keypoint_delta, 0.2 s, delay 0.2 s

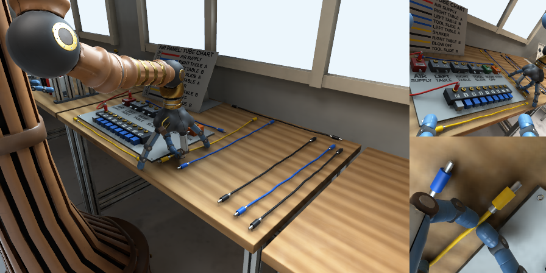R -101 494 861, 1 100 0, -55 0 84, 3, tips 0 -12 163, 128 0 171, 0 11 163, -128 0 171. L -664 261 1171, 98 -2 19, 5 -95 -32, 195, tips 0 110 179, 110 0 179, 0 -109 179, -109 0 179. Camera 505, 0 44 90, 100 0 0

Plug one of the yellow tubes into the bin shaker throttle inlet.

R501503501512500481487500519t500488500i517500488m500512499r482500487 L500500500501500500501500500t500501500i500500500m500500500r499500500
